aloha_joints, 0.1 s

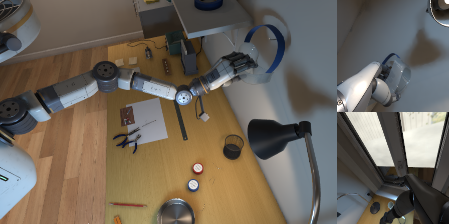R joints 135 33 -63 100 -92 105 -52, 387 -44 742, 44 64 -63, 77 -63 -10, 96, tips 15 -12 123, 21 106 124, 4 106 125, -13 107 122, -28 104 102. L joints 70 76 -91 53 -52 -47 133, 508 715 464, 52 82 -24, -37 -4 -93, 39, tips 15 -18 124, 20 -77 125, 5 -68 126, -12 -69 122, -28 -68 109. Torso joints 672. Camera 636 178 934, -43 45 -78, 81 57 -12
[1.216, 1.319, -1.592, 0.922, -0.905, -0.819, 2.314, 0.41, 0.015, -0.018, 0.124, 0.020, -0.077, 0.125, 0.005, -0.068, 0.126, -0.012, -0.069, 0.122, -0.028, -0.068, 0.109, 2.353, 0.578, -1.100, 1.741, -1.610, 1.834, -0.907, 1.00, 0.015, -0.012, 0.123, 0.021, 0.106, 0.124, 0.004, 0.106, 0.125, -0.013, 0.107, 0.122, -0.028, 0.104, 0.102, 0.672]

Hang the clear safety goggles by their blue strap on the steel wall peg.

[1.195, 1.237, -1.599, 0.771, -0.957, -0.799, 2.410, 0.25, 0.015, -0.061, 0.108, 0.021, -0.054, 0.120, 0.004, -0.051, 0.119, -0.013, -0.062, 0.120, -0.029, -0.066, 0.108, 2.353, 0.579, -1.099, 1.742, -1.610, 1.834, -0.907, 1.00, 0.015, -0.012, 0.123, 0.021, 0.106, 0.124, 0.004, 0.106, 0.125, -0.013, 0.107, 0.122, -0.028, 0.104, 0.102, 0.672]
